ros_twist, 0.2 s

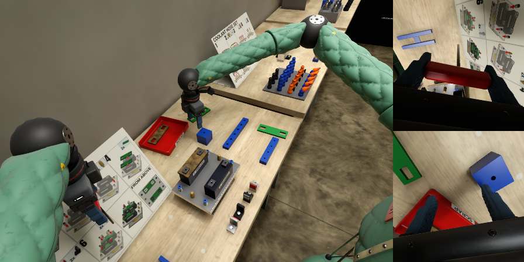R 845 -170 82, 2 0 -100, -91 42 -1, 70. L 755 348 279, 0 0 -100, 91 -42 0, 83. Base. Camera 376 408 738, 45 -56 -70, -83 -54 -11

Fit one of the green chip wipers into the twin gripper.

right_twist: {linear: {x: -0.183, y: -0.112, z: 0.005}, angular: {x: 0.01, y: 0.00, z: -0.72}}
right_gripper: {position: 0.070}
left_twist: {linear: {x: -0.002, y: 0.000, z: 0.001}, angular: {x: 0.00, y: 0.00, z: 0.00}}
left_gripper: {position: 0.060}
cmd_vel: {linear: {x: 0.000, y: 0.000}, angular: {z: 0.00}}
